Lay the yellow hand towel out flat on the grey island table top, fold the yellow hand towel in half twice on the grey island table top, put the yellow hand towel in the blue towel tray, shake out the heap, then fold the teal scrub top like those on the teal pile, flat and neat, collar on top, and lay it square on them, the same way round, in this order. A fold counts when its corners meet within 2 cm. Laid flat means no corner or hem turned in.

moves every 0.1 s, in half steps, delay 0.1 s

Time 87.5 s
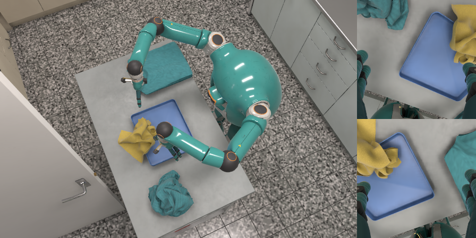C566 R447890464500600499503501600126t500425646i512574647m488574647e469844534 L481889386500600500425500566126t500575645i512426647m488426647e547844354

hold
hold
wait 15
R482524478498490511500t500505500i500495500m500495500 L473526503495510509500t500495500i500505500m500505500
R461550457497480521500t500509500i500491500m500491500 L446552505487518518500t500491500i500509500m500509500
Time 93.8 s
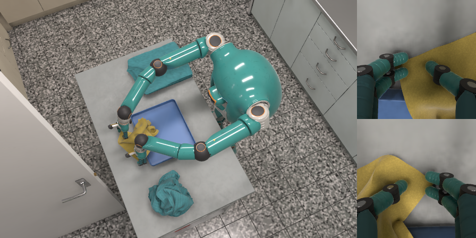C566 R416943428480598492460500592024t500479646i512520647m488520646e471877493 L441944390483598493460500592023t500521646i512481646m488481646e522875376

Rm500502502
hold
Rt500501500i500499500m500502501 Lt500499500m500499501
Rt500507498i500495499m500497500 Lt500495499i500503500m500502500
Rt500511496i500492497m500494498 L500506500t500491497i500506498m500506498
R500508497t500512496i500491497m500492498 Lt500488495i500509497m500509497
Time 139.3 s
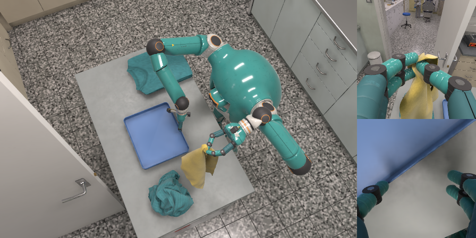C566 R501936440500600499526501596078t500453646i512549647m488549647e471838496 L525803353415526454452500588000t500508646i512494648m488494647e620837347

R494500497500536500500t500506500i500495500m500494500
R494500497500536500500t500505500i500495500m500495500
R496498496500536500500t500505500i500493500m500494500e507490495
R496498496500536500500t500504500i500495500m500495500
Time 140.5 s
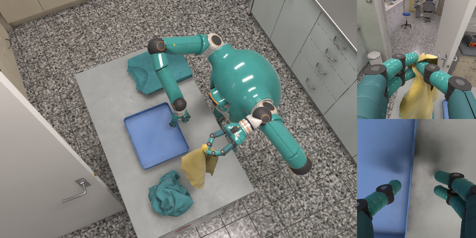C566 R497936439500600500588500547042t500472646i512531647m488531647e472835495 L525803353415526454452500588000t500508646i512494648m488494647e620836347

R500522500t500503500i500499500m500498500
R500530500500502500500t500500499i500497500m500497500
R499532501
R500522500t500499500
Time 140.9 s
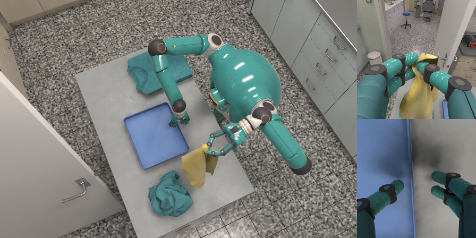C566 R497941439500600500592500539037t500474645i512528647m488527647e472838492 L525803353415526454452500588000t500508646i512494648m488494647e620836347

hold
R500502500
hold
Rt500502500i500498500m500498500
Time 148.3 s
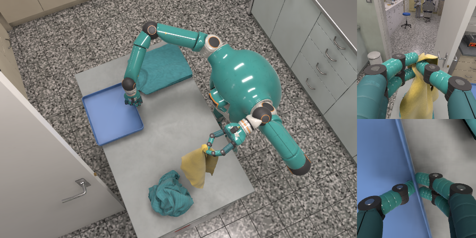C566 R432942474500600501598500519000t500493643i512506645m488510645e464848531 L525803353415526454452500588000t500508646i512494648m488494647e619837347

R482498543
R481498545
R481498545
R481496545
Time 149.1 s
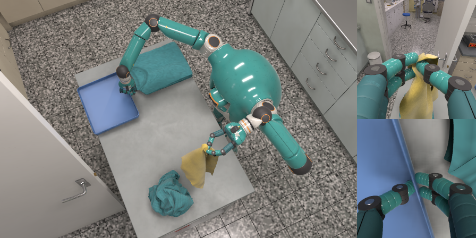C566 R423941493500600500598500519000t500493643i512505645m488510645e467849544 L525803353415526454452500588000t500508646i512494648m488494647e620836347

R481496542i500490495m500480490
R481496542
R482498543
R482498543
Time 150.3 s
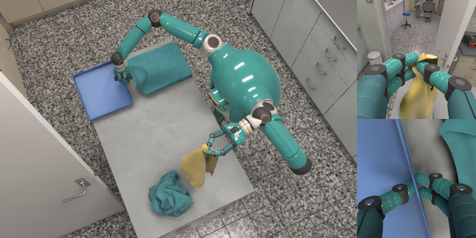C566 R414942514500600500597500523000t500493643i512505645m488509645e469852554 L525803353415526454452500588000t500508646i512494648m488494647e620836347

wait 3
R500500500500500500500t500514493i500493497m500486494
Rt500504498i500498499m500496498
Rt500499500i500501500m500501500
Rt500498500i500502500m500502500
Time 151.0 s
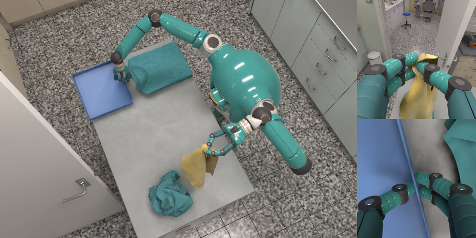C566 R414943514499600500597501524000t500492643i512506645m488510646e469852554 L525803353415526454452500588000t500508646i512494648m488494647e620836347

Rt500497500i500503500m500503500
Rt500496500i500506500m500504500
Rt500489501i500514501m500509500
Ri500516502m500507501
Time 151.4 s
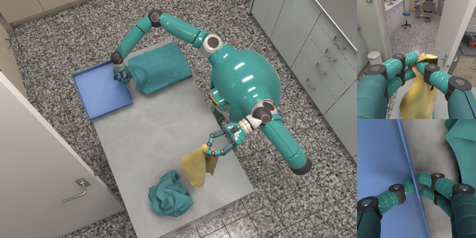C566 R414943514499600500597501524010t500486644i512511645m488515646e469852554 L525803353415526454452500588000t500508646i512494648m488494647e620836347

Rt500493502i500516502m500506501
Rt500497501i500511501
Rt500498501
hold
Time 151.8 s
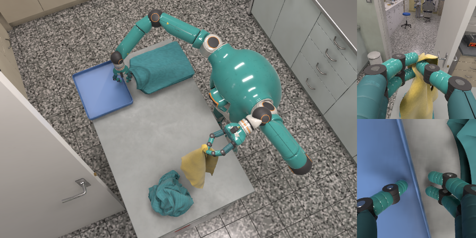C566 R414943514499600500597501524027t500479645i512525646m488520647e469852554 L525803353415526454452500588000t500508646i512494648m488494647e620836347

hold
R503488500i500500501
R503474500i500499501
R503468500i500497500
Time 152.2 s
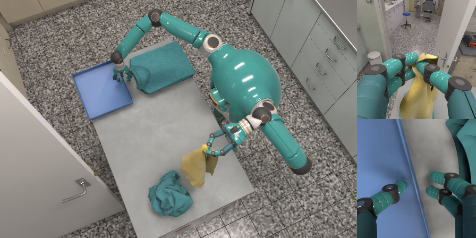C566 R414941514499600500597501524028t500478646i512526647m488521647e470852554 L525803353415526454452500588000t500508646i512494648m488494647e620836347

R501468499i500495500
R499470499
R501470499500498500500t500495500i500502500m500505500
R508468494504488501500t500493500i500506500m500507500
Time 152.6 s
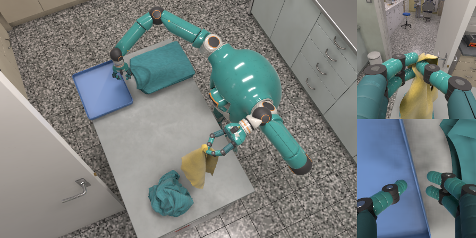C566 R415934514499600500597501524028t500477646i512522647m488522647e472849556 L525803353415526454452500588000t500508646i512494648m488494647e620836347

R516466488509476505500t500497500i500503500m500504500e508476500 Le499500501
R522468485510470507500t500491500i500509500m500509500
R523470486510468507500t500496500i500503500m500504500
R522468488510470507500t500489500i500511500m500511500
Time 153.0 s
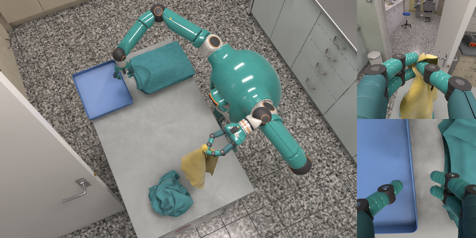C566 R418928512495600505591503541042t500470646i512529647m488529647e473845556 L525803353415526454452500588000t500508646i512494648m488494647e620837347

R521472489512470505500t500497500i500503500m500503500
R521472486510470504500t500490500i500510500m500510500
R520470483510470504500t500497500i500503500m500503500
R520468483510468507500t500489500i500511500m500511500
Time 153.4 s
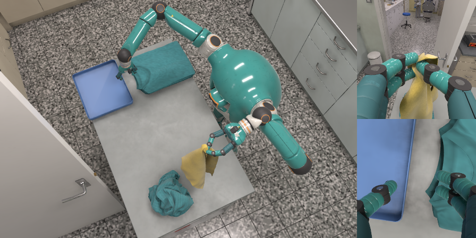C566 R423920509488599511578502563060t500461646i512538647m488538647e475842558 L525803353415526454452500588000t500508646i512494648m488494647e620837347

R523468486510468507500t500497500i500503500m500503500
R522468488510470507500t500490500i500511500m500511500
R521472489509472505500t500484500i500516500m500516500
R512484492506482503500t500480500i500520500m500520500
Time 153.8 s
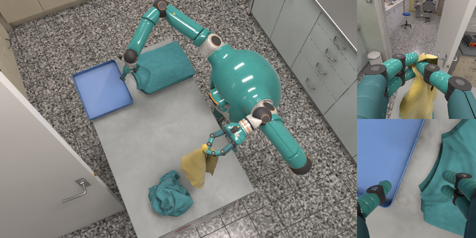C566 R428913506480597515561501579081t500450646i512549648m488548647e477840560 L525803353415526454452500588000t500508646i512494648m488494647e620837347

Ri500514499
hold
R500500500i500503499 L500500500
hold
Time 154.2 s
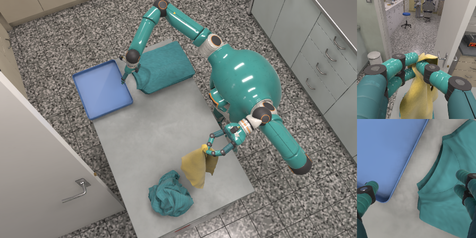C566 R428913506479597515559500580109t500436646i512562647m488562647e477839559 L525803353415526454452500588000t500508646i512494648m488494647e620837347

R500498500
R504488493497492506500 L490502505
R512474484495480514500 L476502511500502500500
R517464478493474520500 L467504516501502499500
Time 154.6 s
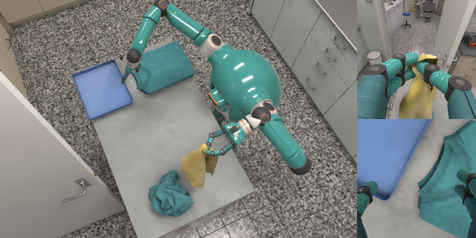C566 R429910504474596512554504584110t500436646i512563647m488562647e479839562 L522803354415526454452500588000t500508646i512494648m488494647e618836347

R517462475494472522500 L465504517501502499500
R516462477494472522500 L467506519500504497500
R517464478493472520500 L467506516
R516464477493472520500 L467504516500502500500
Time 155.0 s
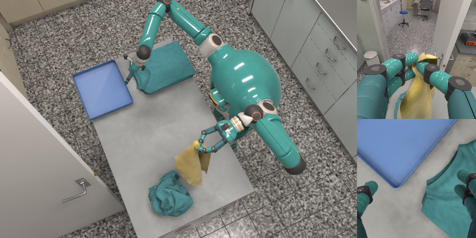C566 R432903499459591502536514592110t500436646i512563647m488562647e482839566 L516804358415528456454500589000t500508646i512494648m488494647e613834347

R516464477493472520500 L465504517500504500500
R514462475493472520500 L465504517501504499500
R516462477493472520500 L467504516
R516464477493472520500 L468504517500502500500
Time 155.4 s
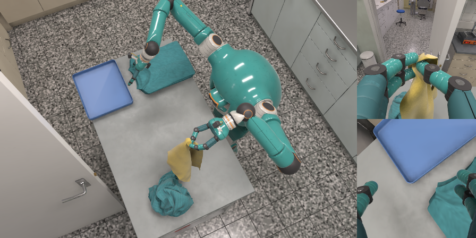C566 R436894493446583485510524596110t500436646i512563647m488562647e488841574 L508805361414529458456500590000t500508646i512494648m488494647e605831347

R514466478493472520500 L468504517500504500500
R514466478493472520500 L467502516501504499500
R516464477494472522500 L465504517
R514464475494472522500 L465506517500502500500
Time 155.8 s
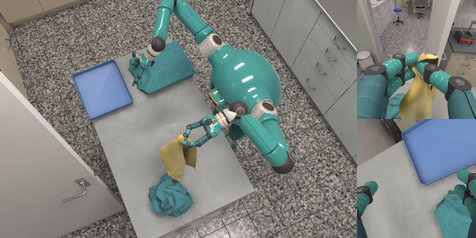C566 R439886488438572469486529595110t500436646i512563647m488562647e492844579 L500806365413530460458500591000t500508646i512494648m488494647e598830348

R514464475493472520500 L467506516500504500500
R513464477493472520500 L467504513501504499500
R514466475493472520500 L465502514
R513466477493472520500 L467504516499502499500
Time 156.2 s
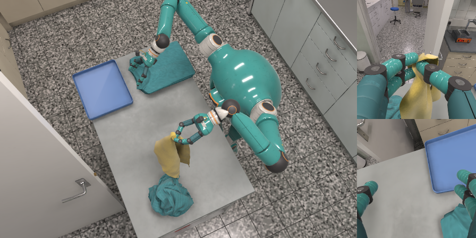C566 R442878482436560452462529588110t500436646i512563647m488562647e496846583 L493807368413531462460500592000t500508646i512494648m488494647e592828348

R513466480493472520500 L467504516499504499500
R514464478493472520500 L465504517501504499500
R514462478493472520500 L467504516
R513464477493472520500e511518512 L467504516500502500500
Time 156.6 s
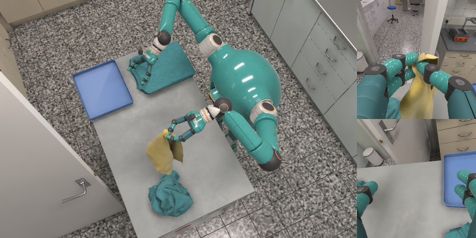C566 R445869477440548436440526576110t500436646i512563647m488562647e499849586 L486808372412532464462500592000t500508646i512494648m488494647e585827350

R513466477493472520500 L465504517500504500500
R513466477493470520500 L465504517501504499500
R512464478493470520500 L470500516
R512466478493472520500 L470502516500504500500
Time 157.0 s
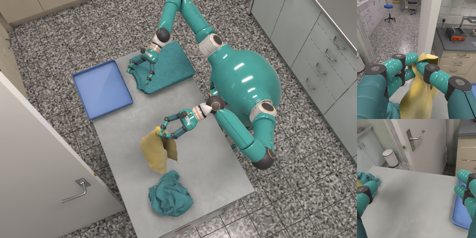C566 R448863472447537424424520562110t500436646i512563647m488562647e501851587 L479809375412533466464500593000t500508646i512494648m488494647e580827351

R512466478493472520500 L468504514500504500500
R510466477493472520500 L465504514500502497500
R509466475493472523500 L464504516500502497500e475490515
R510466474493472523500 L465504517500504500500
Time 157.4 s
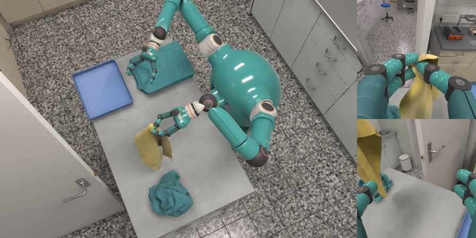C566 R450855467460526412411511544110t500436646i512563647m488562647e501851587 L472810378412534468466500594000t500508646i512494648m488494647e574827354

R510464474493472520500 L468502517
R506476481495480514500 L478504510501502499500
hold
L499500501
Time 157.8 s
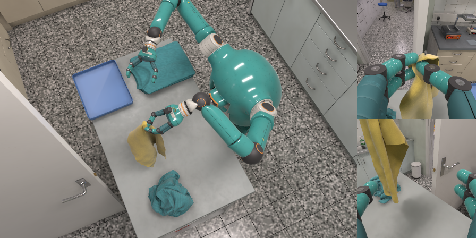C566 R452849462472517405404500528110t500436646i512563647m488562647e498849585 L466810381411535470468500595000t500508646i512494648m488494647e569825357

R503500500
hold
hold
hold
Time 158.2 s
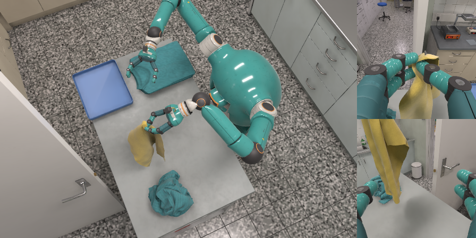C566 R452849462472517405404500528110t500436646i512563647m488562647e498849585 L466810381411534470468500595000t500508646i512494648m488494647e569825357

hold
hold
hold
hold
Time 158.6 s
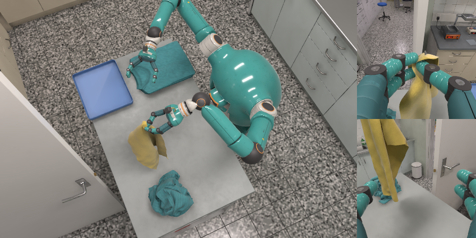C566 R452849462472517405404500528110t500436646i512563647m488562647e498849585 L466810381411534470468500595000t500508646i512494648m488494647e569825357

hold
hold
hold
hold
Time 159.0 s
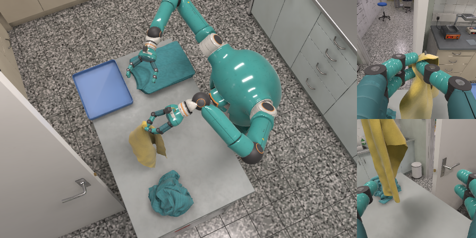C566 R452849462472517405404500528110t500436646i512563647m488562647e498849585 L466810381411534470468500595000t500508646i512494648m488494647e569825357

hold
hold
hold
Re503494500
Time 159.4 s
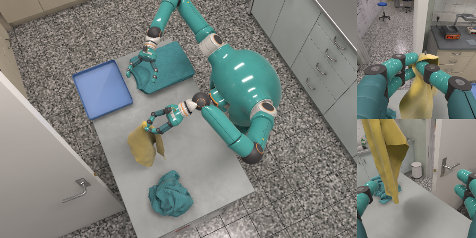C566 R452849462472517405404500528110t500436646i512563647m488562647e498849585 L466810381411534470468500595000t500508646i512494648m488494647e569825357

hold
hold
Re504492498
hold
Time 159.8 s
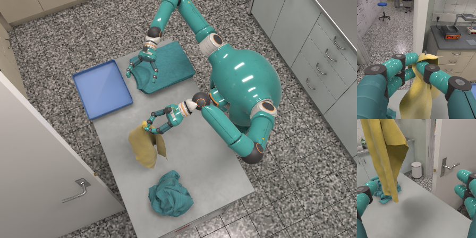C566 R452849462472517405404500528110t500436646i512563647m488562647e499848585 L466810381411534470468500595000t500508646i512494648m488494647e569825357

hold
hold
Re507492498
hold
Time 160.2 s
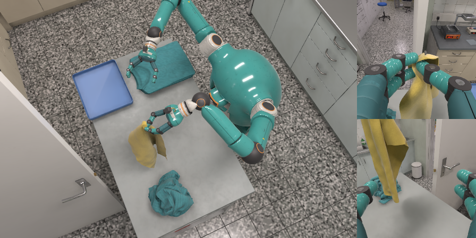C566 R452848462472517405404500528110t500436646i512563647m488562647e499847585 L466810381411534470468500595000t500508646i512494648m488494647e569825357

hold
Re507492498
hold
hold
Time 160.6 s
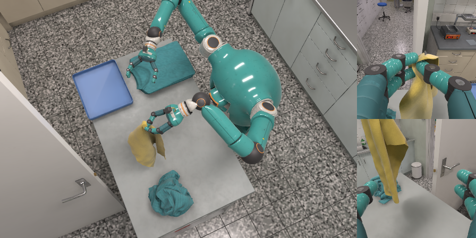C566 R452849462472518406404501528110t500436646i512563647m488562647e500846585 L466811381411535470468500595000t500508646i512494648m488494647e569826356

Re508488500
hold
R500502500e507488498
hold
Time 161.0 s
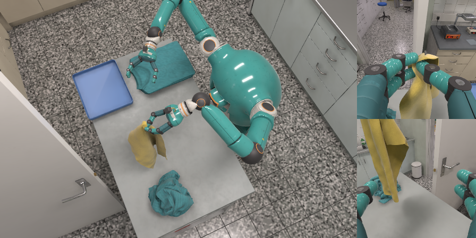C566 R452848462472517405404500528110t500436646i512563647m488562647e501843585 L466810381411534470468500595000t500508646i512494648m488494647e569826357

Re506490497
hold
R499506489496498502500e490500493
R498516463489492503500
